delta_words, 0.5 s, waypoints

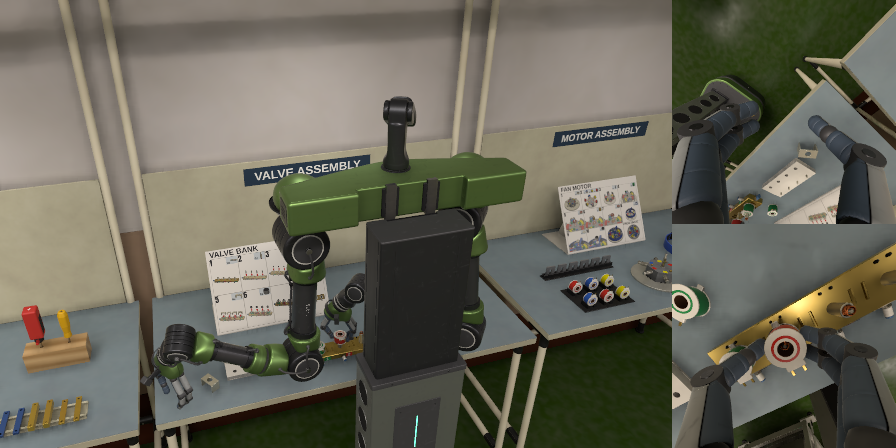R 7 1219 1453, 5 99 15, 99 -3 -12, 35, tips 0 -26 145, 12 25 146, -12 26 147. L -445 1128 1097, 0 100 0, -79 0 61, 54, tips 0 36 145, 12 -36 146, -12 -35 147. Base. Camera 2111, 0 48 88, 100 0 0

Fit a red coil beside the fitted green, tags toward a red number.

R down 15 close 15t500517495i500487496m500484495 L right 0 tipaway 0 open 1t500500500m500500500 B500500500
